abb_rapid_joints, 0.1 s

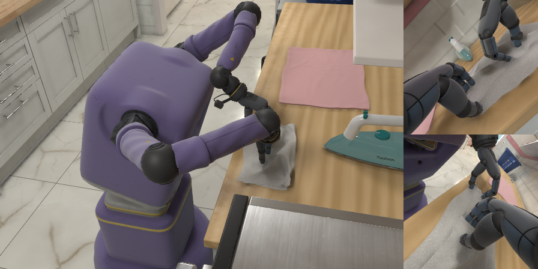R joints -36 130 65 104 137 -63 -48, 525 -186 917, 0 -5 -100, 0 100 -5, 28, tips 17 18 106, 26 62 107, 7 62 107. L joints 146 4 -102 117 70 -81 111, 497 -54 922, 25 -2 -97, -96 10 -25, 38, tips 16 -13 106, 26 -67 106, 7 -67 106. Torso joints 129. Camera 656 -1144 1730, -25 76 -61, 96 27 -6
T_ROB_R: MoveAbsJ [-35.9,130.5,65.0,103.7,136.9,-63.1,-47.5], vmax, fine, tool0;
T_ROB_R: g_MoveTo 28.2;
T_ROB_R: Set_thumb [16.9,18.4,105.8];
T_ROB_R: Set_index [26.3,62.2,106.5];
T_ROB_R: Set_middle [7.2,62.2,106.5];
T_ROB_L: MoveAbsJ [146.2,4.1,-101.7,116.8,70.1,-80.9,111.2], vmax, fine, tool0;
T_ROB_L: g_MoveTo 38.3;
T_ROB_L: Set_thumb [16.4,-13.3,105.6];
T_ROB_L: Set_index [26.3,-67.3,106.1];
T_ROB_L: Set_middle [7.2,-67.3,106.1];
Set_torso [129.0];

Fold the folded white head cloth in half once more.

T_ROB_R: MoveAbsJ [-35.9,130.5,64.9,103.7,136.7,-63.1,-47.5], vmax, fine, tool0;
T_ROB_R: g_MoveTo 26.8;
T_ROB_R: Set_thumb [16.3,17.7,105.8];
T_ROB_R: Set_index [26.3,60.7,106.6];
T_ROB_R: Set_middle [7.2,60.7,106.6];
T_ROB_L: MoveAbsJ [146.1,3.9,-102.0,117.0,69.6,-80.9,111.6], vmax, fine, tool0;
T_ROB_L: g_MoveTo 40.0;
T_ROB_L: Set_thumb [17.7,-12.1,106.0];
